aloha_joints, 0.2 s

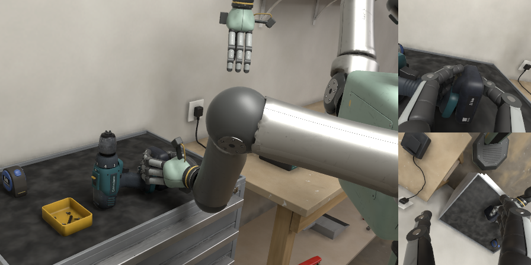R joints 11 146 6 111 -84 58 21, 345 -424 334, 0 0 -100, 0 100 0, 126, tips 0 -75 145, 23 74 147, 0 74 147, -23 74 147. L joints 104 -8 -142 101 38 -53 -156, 550 -248 88, 65 -75 -11, -74 -66 14, 41, tips 0 33 144, 23 -11 146, 0 -26 147, -23 -33 146. Torso joints 749. Camera 501 738 559, -6 -93 -36, -100 3 9
[1.808, -0.134, -2.478, 1.762, 0.665, -0.933, -2.716, 0.32, 0.000, 0.033, 0.144, 0.023, -0.011, 0.146, 0.000, -0.026, 0.147, -0.023, -0.033, 0.146, 0.191, 2.553, 0.110, 1.930, -1.467, 1.021, 0.374, 1.00, 0.000, -0.075, 0.145, 0.023, 0.074, 0.147, 0.000, 0.074, 0.147, -0.023, 0.074, 0.147, 0.749]

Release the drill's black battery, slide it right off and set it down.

[1.796, -0.126, -2.481, 1.760, 0.673, -0.906, -2.695, 0.21, 0.000, 0.011, 0.138, 0.023, 0.000, 0.141, 0.000, -0.011, 0.142, -0.023, -0.025, 0.144, 0.187, 2.555, 0.109, 1.925, -1.467, 1.022, 0.370, 1.00, 0.000, -0.075, 0.145, 0.023, 0.074, 0.147, 0.000, 0.074, 0.147, -0.023, 0.074, 0.147, 0.749]
